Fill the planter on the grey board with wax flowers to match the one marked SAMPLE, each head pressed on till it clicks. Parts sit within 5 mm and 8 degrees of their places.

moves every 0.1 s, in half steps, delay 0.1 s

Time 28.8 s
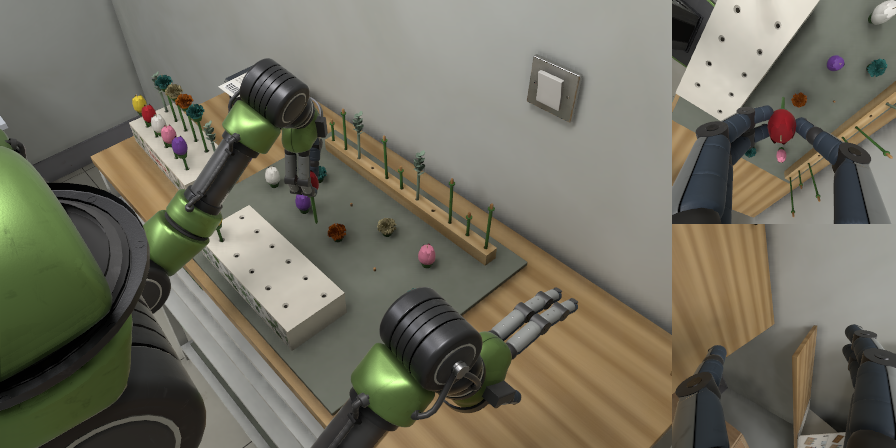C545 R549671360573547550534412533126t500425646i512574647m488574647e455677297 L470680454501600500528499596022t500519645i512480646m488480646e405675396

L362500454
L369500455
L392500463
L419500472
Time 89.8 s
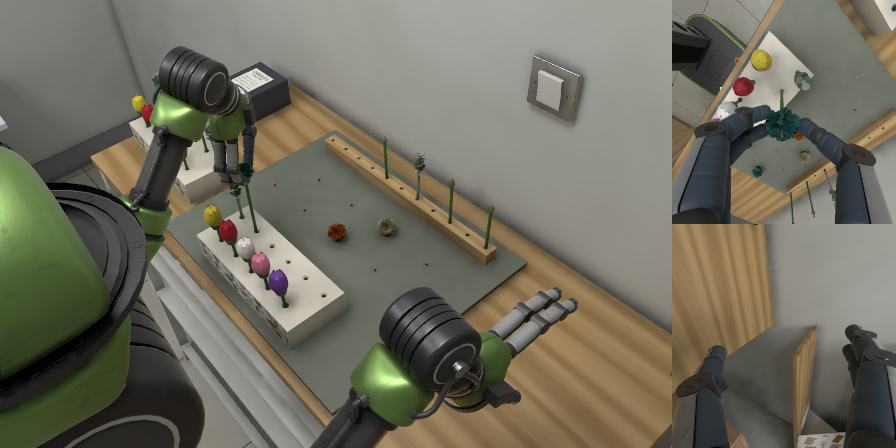C545 R549671360573547550534412533126t500425646i512574647m488574647e455677297 L447677461500600500528500596029t500523645i512478647m488477646e397676394

L496552490t500497499i500503499m500503499
L496532493t500501500i500499500m500499500
L497514497t500502500i500498500m500498500
Lt500503500i500497500m500497500
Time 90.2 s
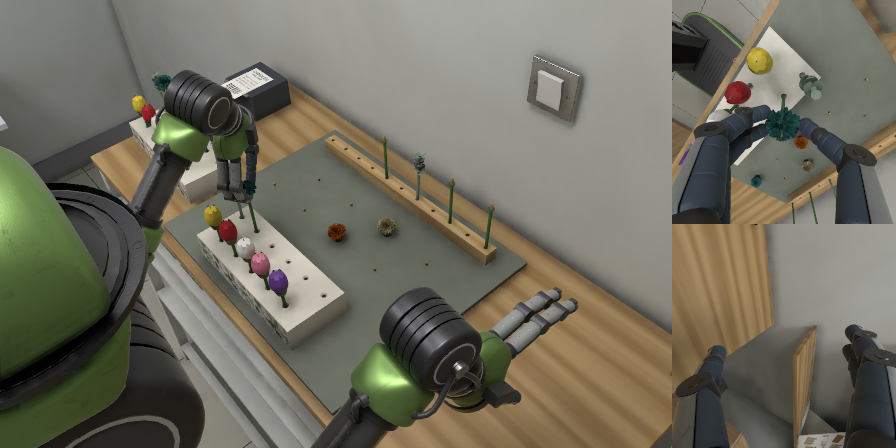C545 R549671360573547550534412533126t500425646i512574647m488574647e455677297 L446684459500600500528500596032t500525645i512477647m488475646e393676389

Lt500504500i500496500m500496500
Lt500508500i500491500m500493500
Lt500506500i500493500
Lm500496500
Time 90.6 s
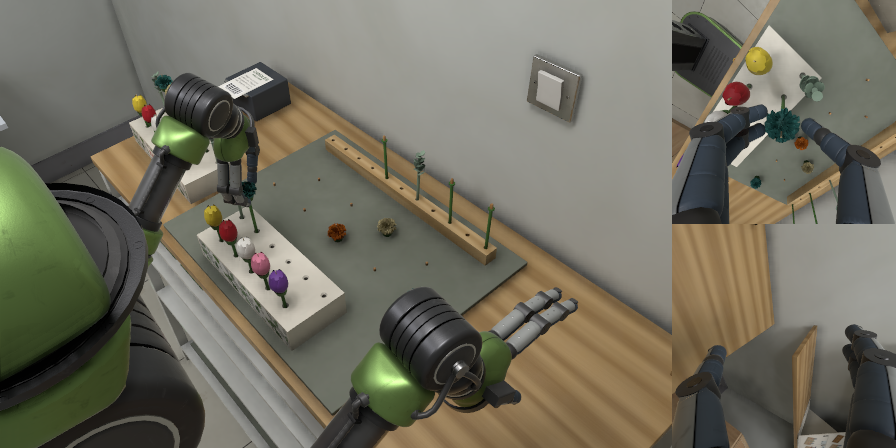C545 R549671360573547550534412533126t500425646i512574647m488574647e455677297 L447685460500600500528500596043t500531645i512471647m488470647e393676389

hold
L499488499
L499472499
L504444498
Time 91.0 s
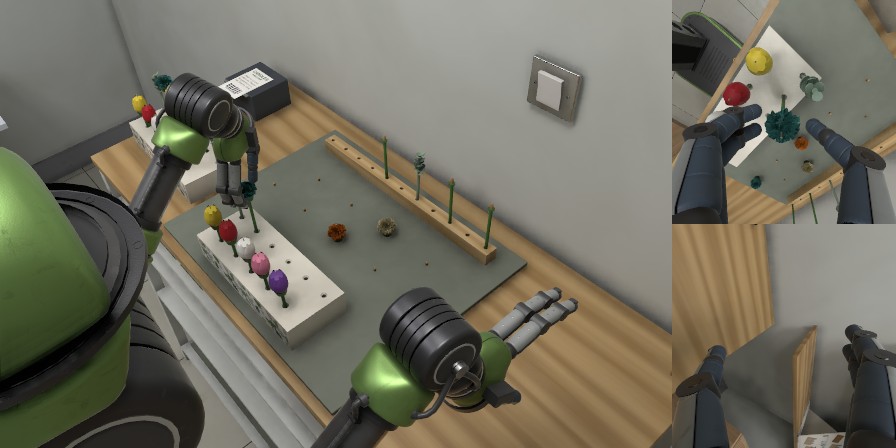C545 R549671360573547550534412533126t500425646i512574647m488574647e455677297 L446684460500600500528500596048t500533645i512468647m488468646e393676390

L514418500
L541420503
L575450508
L604496510
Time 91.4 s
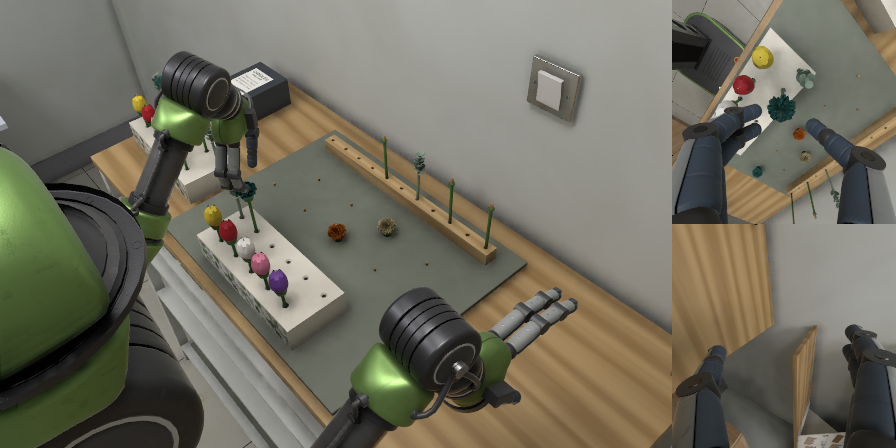C545 R549671360573547550534412533126t500425646i512574647m488574647e455677297 L450673460500600500527500596048t500533645i512468647m488468646e402675398

L613536512
L615564510
L613578512
L612582510
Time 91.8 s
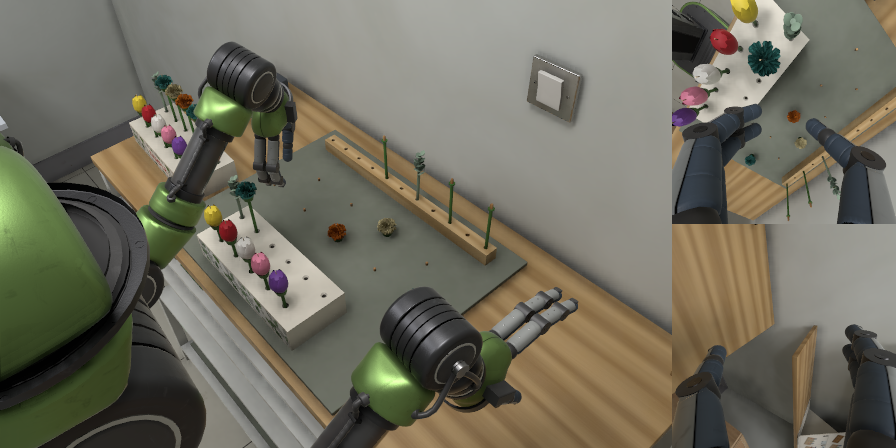C545 R549671360573547550534412533126t500425646i512574647m488574647e455677297 L468679462499600500527501596048t500533645i512468647m488468646e410673401

L611586512
L611586512
L611586512
L611584512
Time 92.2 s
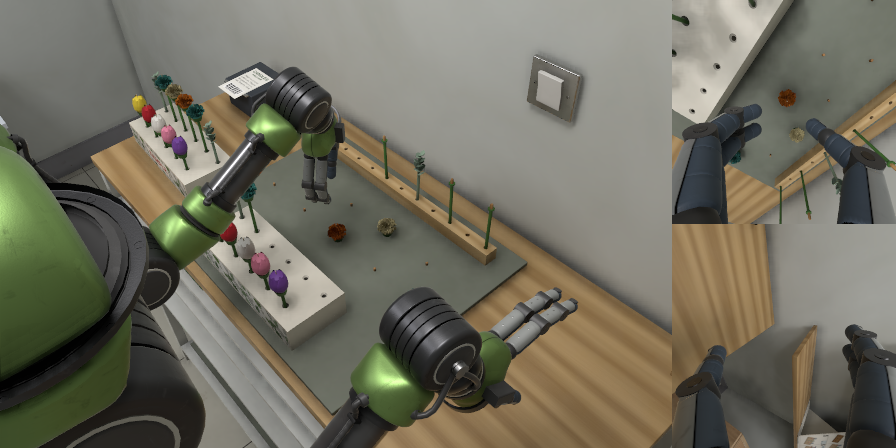C545 R549671360573547550534412533126t500425646i512574647m488574647e455677297 L486692464499600500527501596048t500533645i512468647m488468646e417670403

L609582510
L595574511
L574558507
L548540505
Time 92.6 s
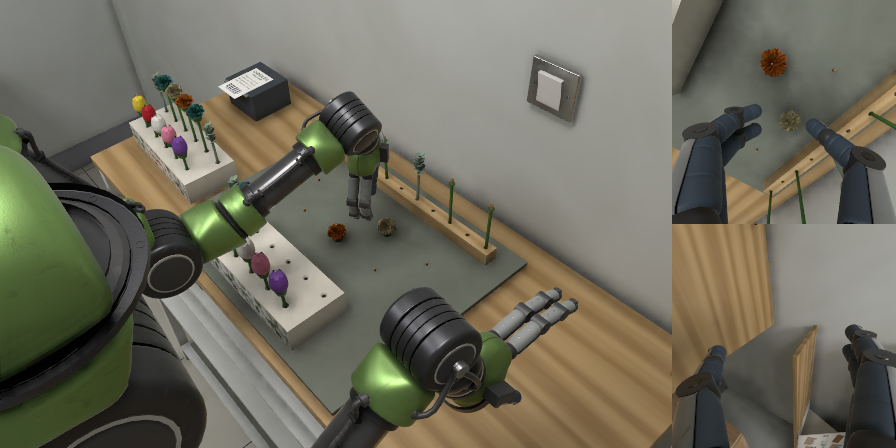C545 R549671360573547550534412533126t500425646i512574647m488574647e455677297 L503705466499600500528501596048t500533645i512468647m488468646e427666407

hold
L510508501
hold
hold
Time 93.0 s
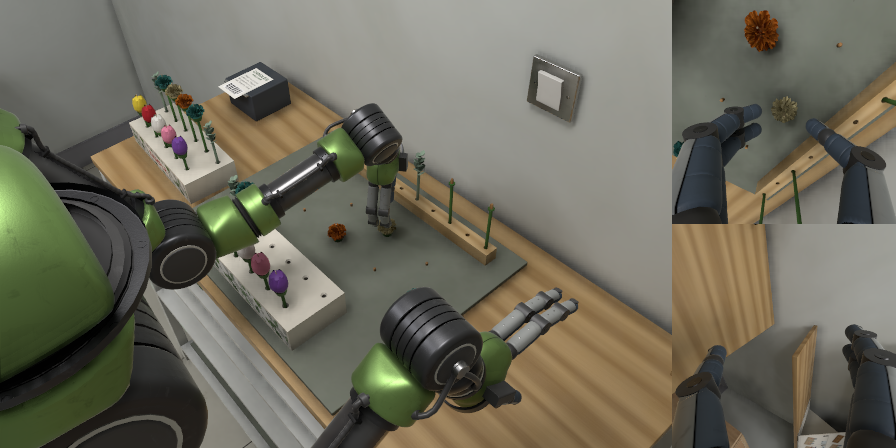C545 R549671360573547550534412533126t500425646i512574647m488574647e455677297 L508709467500600500528500596048t500533645i512468647m488468646e429664407

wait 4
L497498500
hold
hold
L499512501
L499528501
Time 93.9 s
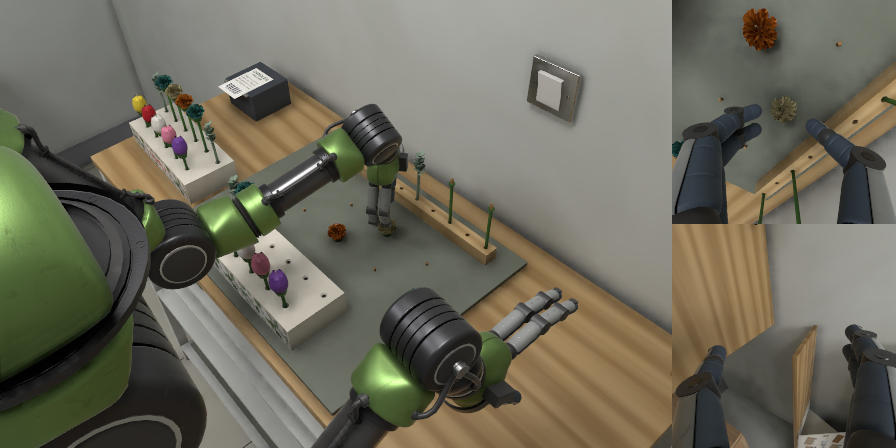C545 R549671360573547550534412533126t500425646i512574647m488574647e455677297 L508709467500600500528500596048t500533645i512468647m488468646e429664407

L499542501
L499546501
L499540499
L499532499t500496500i500505499m500504500
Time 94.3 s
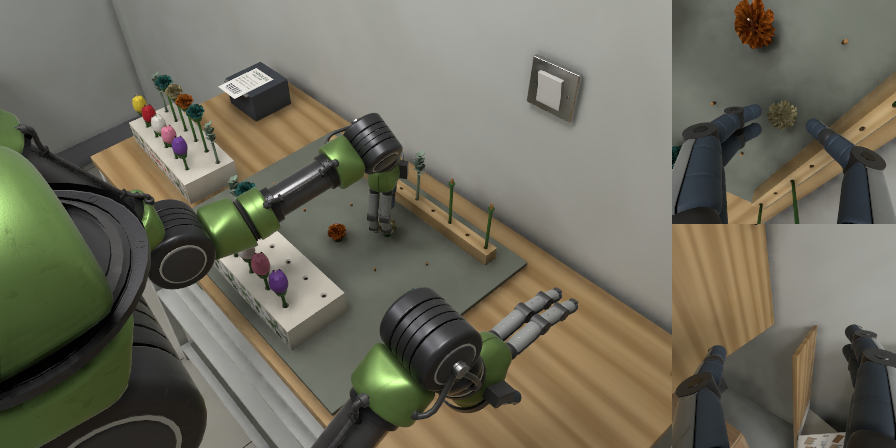C545 R549671360573547550534412533126t500425646i512574647m488574647e455677297 L508715467500600500528500596048t500533645i512468647m488468646e428665407

L499520499i500506499m500505500
L499514499t500496500
Lt500496500i500505500m500505500
Lt500496500i500504500m500505500
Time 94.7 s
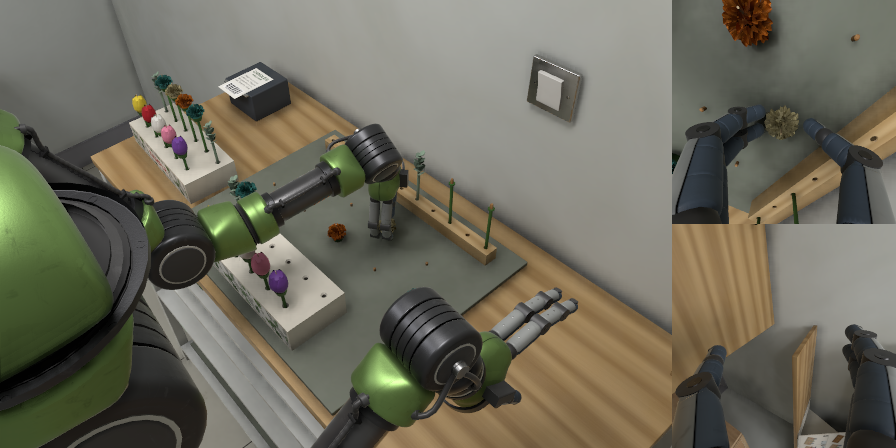C545 R549671360573547550534412533126t500425646i512574647m488574647e455677297 L508719467500600500528500596040t500529645i512473646m488472646e428665407

Lt500496500i500504500m500505500
Lt500496500i500504500m500505500
Lt500499500i500504500m500501500
Lt500498500i500501500m500502500
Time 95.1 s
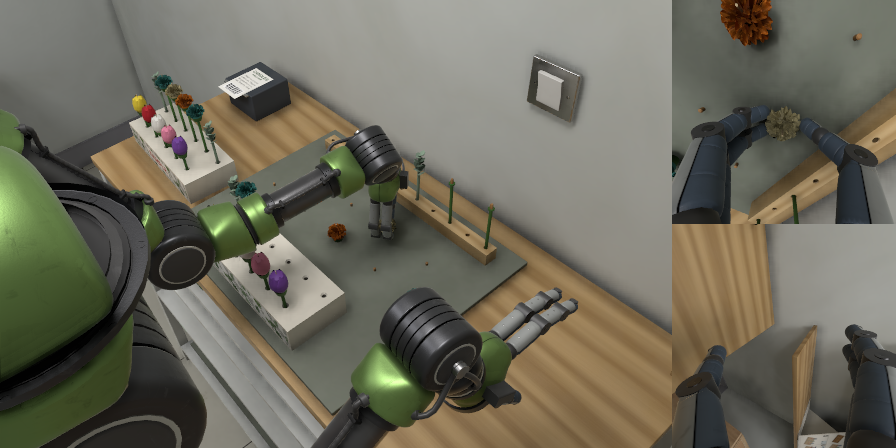C545 R549671360573547550534412533126t500425646i512574647m488574647e455677297 L508719467500600500528500596032t500526645i512477647m488476647e428665407

L499488499t500492498i500505499m500506498
L499468499t500487496i500509497m500511497
L503436500t500485495i500511496m500512496
L511402500i500512496m500513496
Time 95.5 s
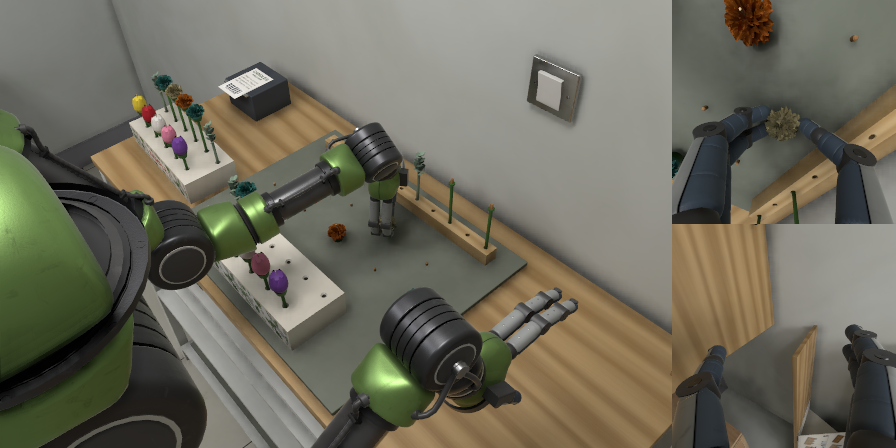C545 R549671360573547550534412533126t500425646i512574647m488574647e455677297 L508715467500600500528500596030t500524645i512477646m488477646e428665407

L527378498
L545368496i500511497
L568370496
L585380495
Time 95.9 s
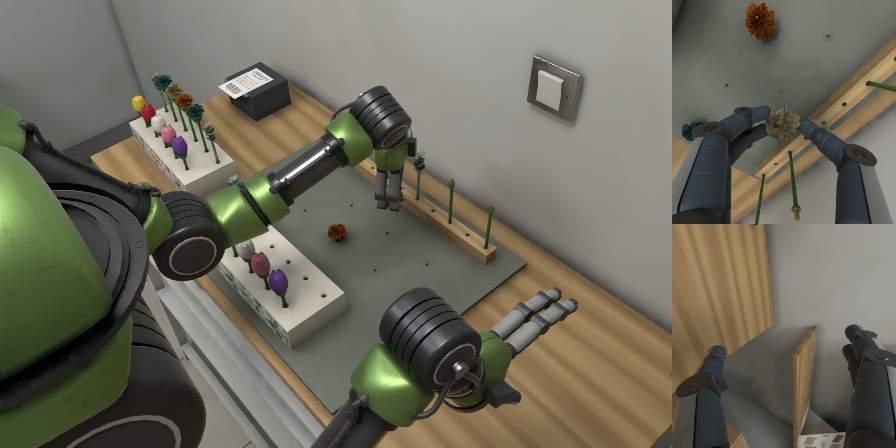C545 R549671360573547550534412533126t500425646i512574647m488574647e455677297 L515696467500600500528500596029t500524645i512478646m488477646e435660410

L597390494
L603398493
L597412494
L578430494
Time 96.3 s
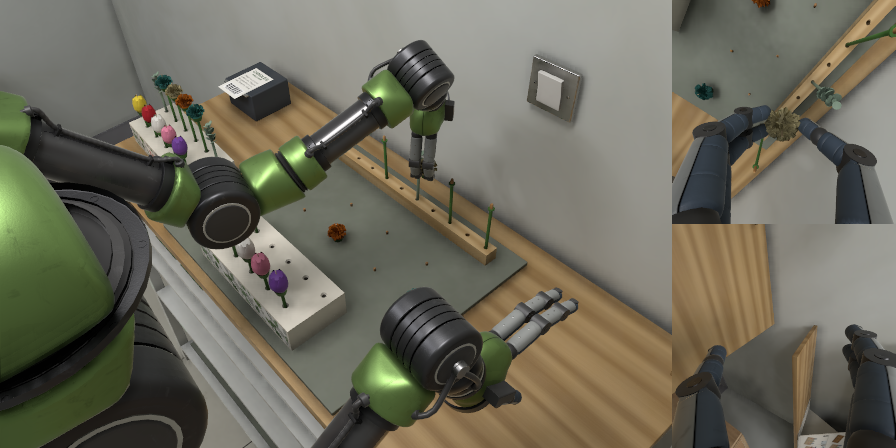C545 R549671360573547550534412533126t500425646i512574647m488574647e455677297 L531680466500600500528500596029t500524645i512478646m488477646e451647414

L551452496
L527472498
hold
hold
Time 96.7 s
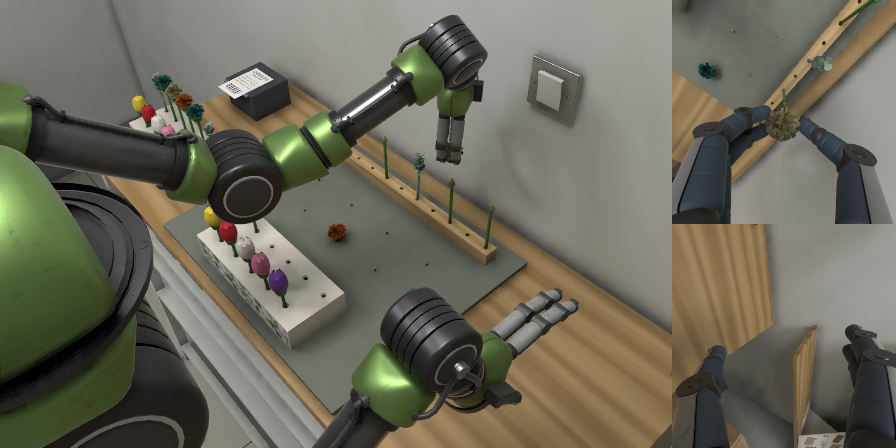C545 R549671360573547550534412533126t500425646i512574647m488574647e455677297 L538674466500600500528500596029t500524645i512478646m488477646e456640415

hold
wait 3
L499512501
L500526506
L499540507
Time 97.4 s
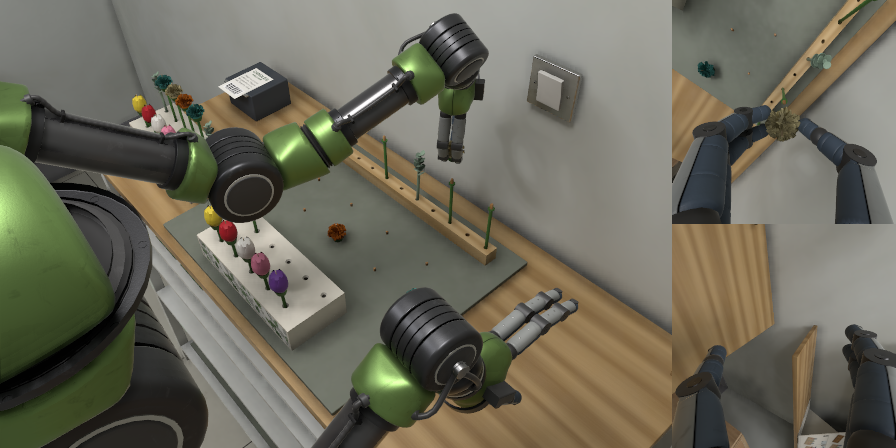C545 R549671360573547550534412533126t500425646i512574647m488574647e455677297 L538675466500600500528500596029t500524645i512478646m488477646e456640415

L499546504
L497546500
L497542500
L497536497
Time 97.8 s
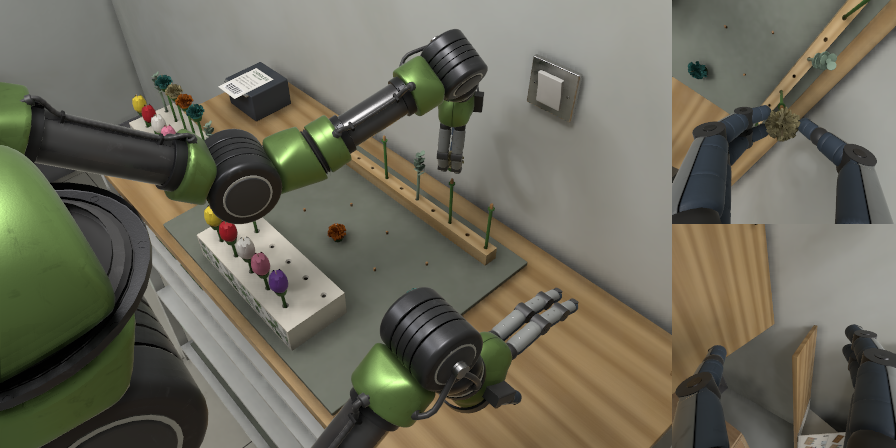C545 R549671360573547550534412533126t500425646i512574647m488574647e455677297 L538682467500600500528500596029t500524645i512478646m488477646e455641415

L499530499
L497528497
L497528494
L497522494
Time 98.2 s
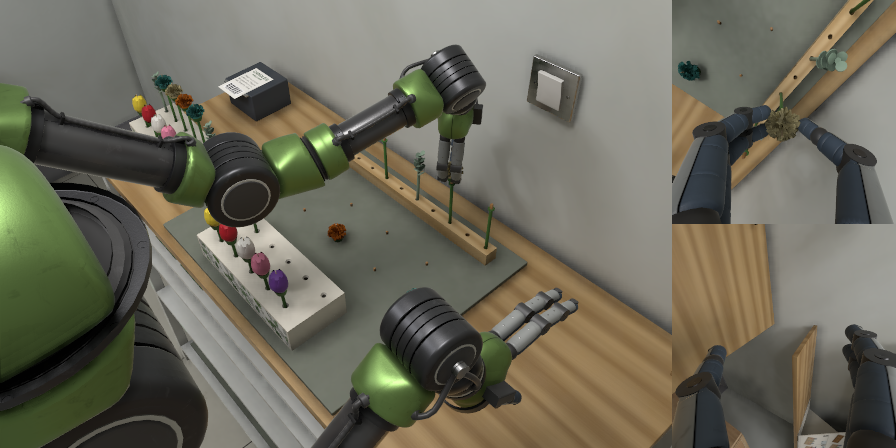C545 R549671360573547550534412533126t500425646i512574647m488574647e455677297 L538687467500600500528500596029t500524645i512478646m488477646e455642414

hold
hold
hold
hold
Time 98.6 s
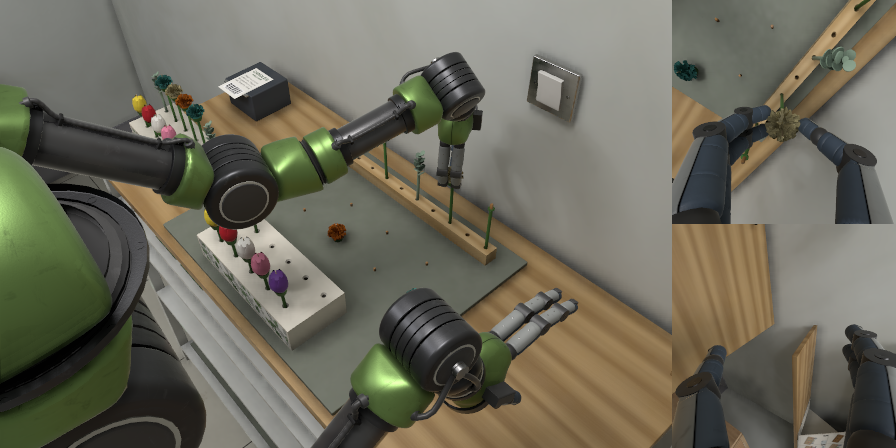C545 R549671359573547550534412533126t500425646i512574647m488574647e455677297 L538688466500600500528500596029t500524645i512478646m488477646e455642414

L497488500
L494468500
L493440499
L484420496
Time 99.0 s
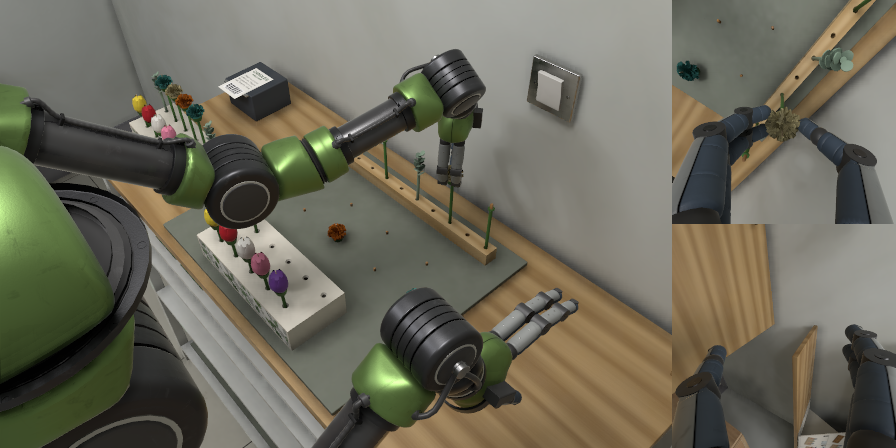C545 R549671360573547550534412533126t500425646i512574647m488574647e455677297 L538685466500600500528500596029t500524645i512478646m488477646e455642414

L452416490
L418426482
L386446477
L369464475
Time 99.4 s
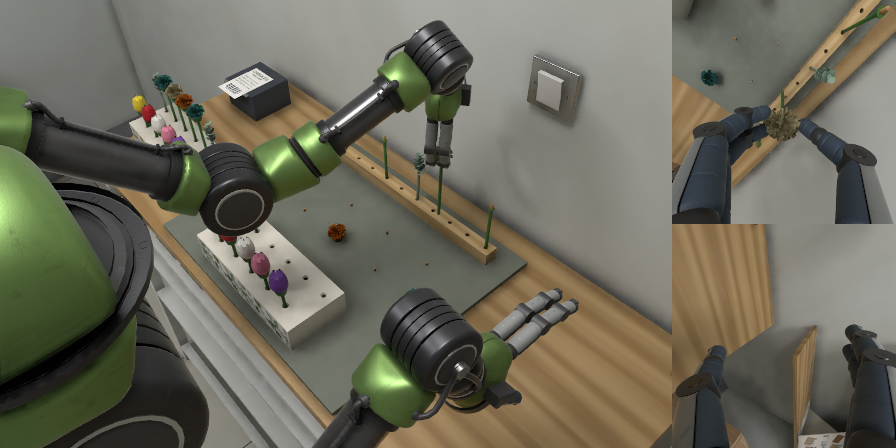C545 R549671360573547550534412533126t500425646i512574647m488574647e455677297 L528673464501600500528499596029t500524645i512478646m488477646e450648413

L361480472
L359488471
L358492469
L358494469
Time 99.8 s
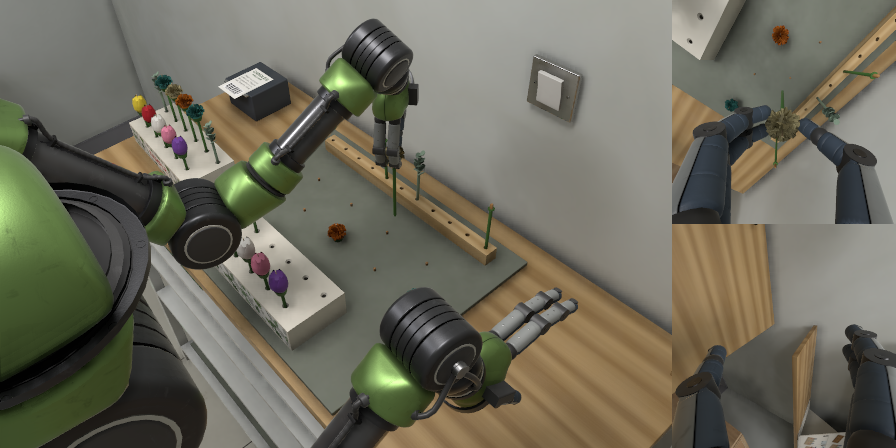C545 R549671360573547550534412533126t500425646i512574647m488574647e455677297 L507670460501600501528499596029t500524645i512478646m488477646e436660409

L356496471
L356496471
L356496471
L358496469
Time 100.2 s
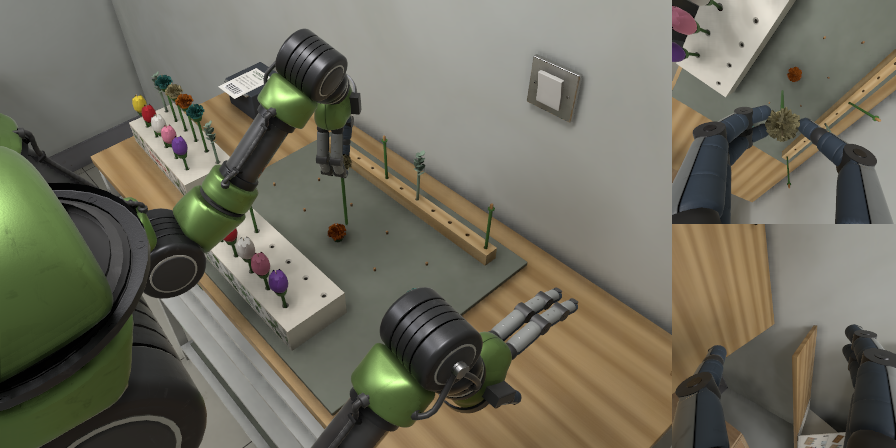C545 R549671360573547550534412533126t500425646i512574647m488574647e455677297 L484670455501600500528499596029t500524645i512478646m488477646e421669404

L361496469
L368496471
L389496477
L418496482
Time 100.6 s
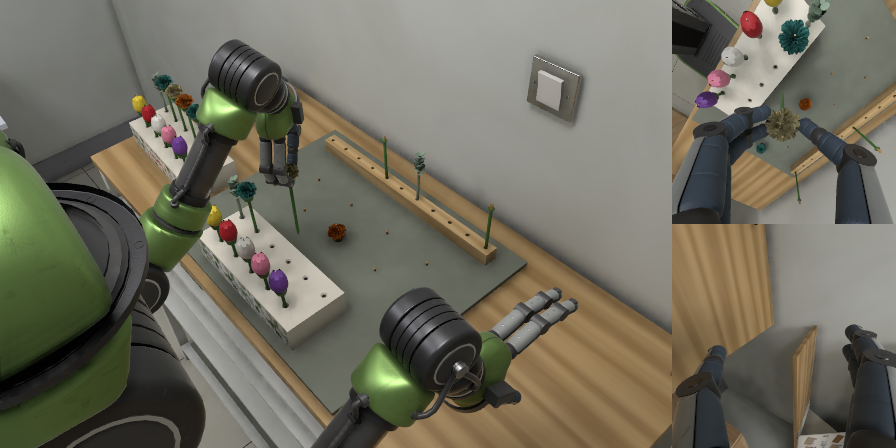C545 R549671360573547550534412533126t500425646i512574647m488574647e455677297 L463669451501600500528499596029t500524645i512478646m488477646e407674398

L449498490
hold
hold
hold
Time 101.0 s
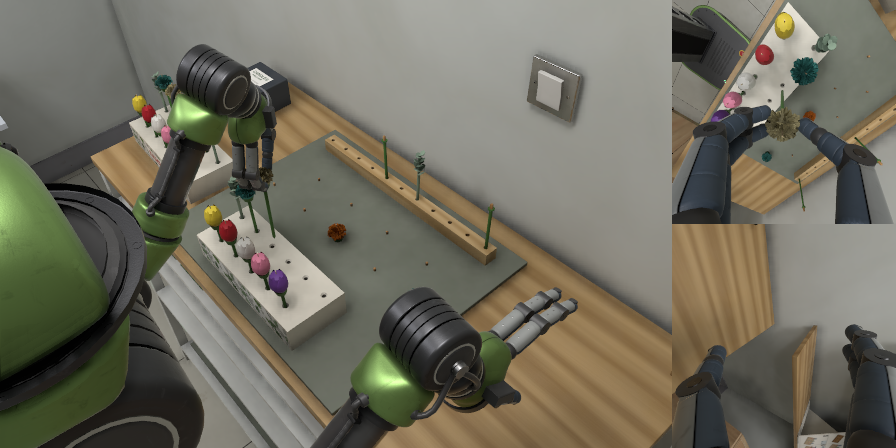C545 R549671360573547550534412533126t500425646i512574647m488574647e455677297 L457669450500600500528500596029t500524645i512478646m488477646e404675396

L499498499
hold
hold
L492508500
L484518502
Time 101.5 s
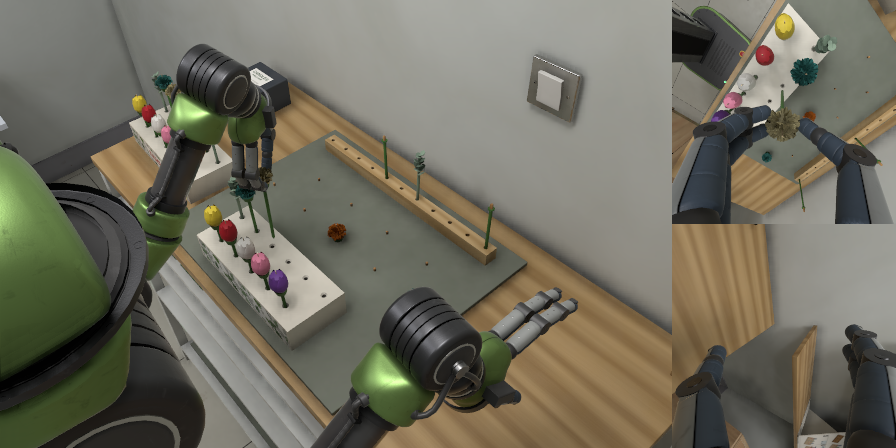C545 R549671360573547550534412533126t500425646i512574647m488574647e455677297 L457669450500600500528500596029t500524645i512478646m488477646e404675396

L484526502
L489530500
L494536500
L497542500
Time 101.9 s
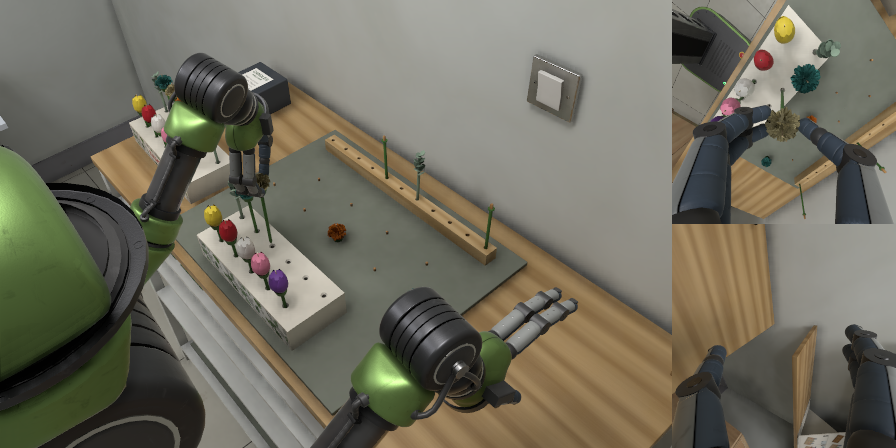C545 R549671360573547550534412533126t500425646i512574647m488574647e455677297 L455674450500600500528500596029t500524645i512478646m488477646e400676393

L496554499
L494562497t500490497i500508498m500509498
L494552497t500496499i500503499m500503499
L496532499t500501500i500499500m500499500
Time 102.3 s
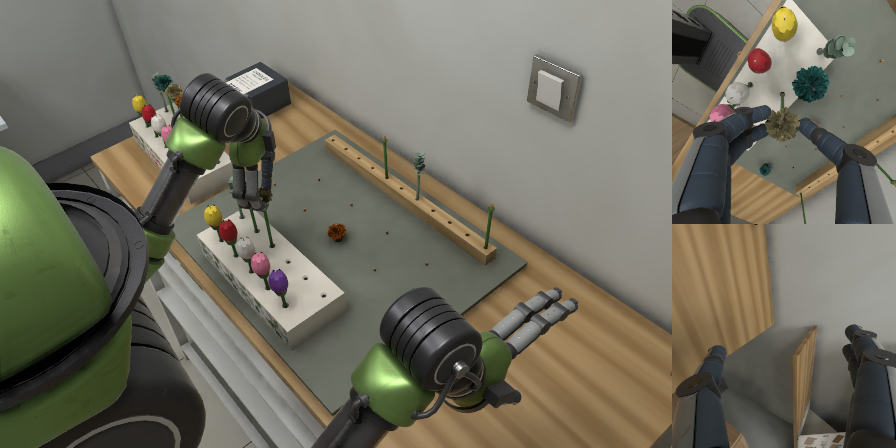C545 R549671360573547550534412533126t500425646i512574647m488574647e455677297 L455683450500600500528500596030t500524645i512478646m488477646e394676389

Lt500502500i500498500m500498500
L499504499t500503500i500497500m500497500
Lt500504500i500496500m500496500
Lt500507500i500492500m500493500
